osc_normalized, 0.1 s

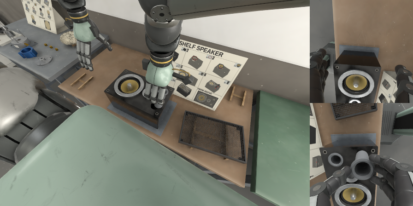R 334 156 249, -1 -1 -100, -99 -11 1, 42, tips 0 -28 145, 23 23 146, 0 32 147, -23 23 146. L 362 495 263, -1 0 -100, 100 6 -1, 126, tips 0 76 145, 23 -74 147, 0 -74 147, -23 -74 146. Base. Camera 111 39 589, 45 27 -85, 52 -85 0

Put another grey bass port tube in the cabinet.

[-0.010, 0.019, -0.020, 0.000, 0.000, 0.000, 0.56, 0.000, 0.000, 0.000, 0.000, 0.000, 0.000, 0.000, 0.000, 0.000, 0.000, 0.000, 0.000, 0.000, 0.000, 0.000, 0.000, 0.000, 0.000, -1.00, 0.000, 0.000, 0.000, 0.000, 0.000, 0.000, 0.000, 0.000, 0.000, 0.000, 0.000, 0.000, 0.000, 0.000, 0.000]
